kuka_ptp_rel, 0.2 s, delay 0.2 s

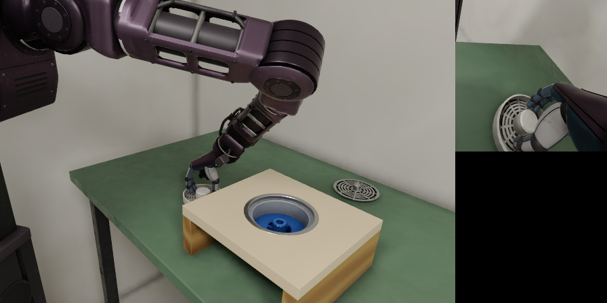R joints 4 85 -48 112 -67 32 103, 289 -285 22, -1 1 -100, 29 96 0, 46, tips 12 10 104, 20 69 105, 5 69 106, -8 33 55, -18 32 50. Torso joints 705. Base. Camera -388 -506 437, 89 22 -40, 25 -97 3

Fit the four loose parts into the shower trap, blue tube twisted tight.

GRIP(32.9)
SET_thumb({thumb_x 0.0, thumb_y 2.0, thumb_z 0.0})
SET_index({index_x 0.0, index_y -3.4, index_z 0.1})
SET_middle({middle_x -0.3, middle_y -4.4, middle_z 0.0})
